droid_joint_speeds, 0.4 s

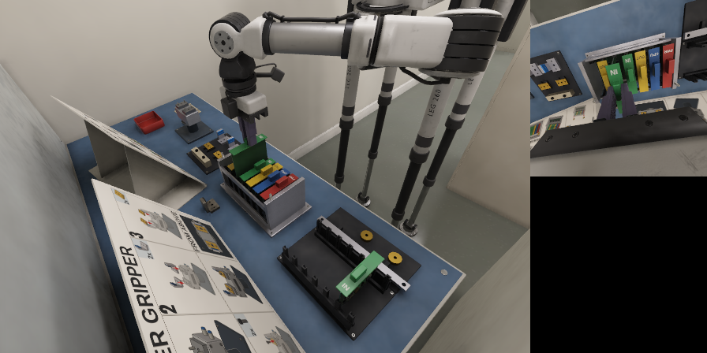R joints -56 107 80 113 -109 -92 -57, 679 -26 180, 2 -1 -100, 2 100 0, 11. Torso joints 633. Base. Camera 940 424 535, -39 -62 -68, -77 62 -12

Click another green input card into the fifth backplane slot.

[0.03, -0.04, 0.05, -0.03, 0.02, 0.00, 0.01, 1.00, 0.000, 0.000, 0.000, 0.000]
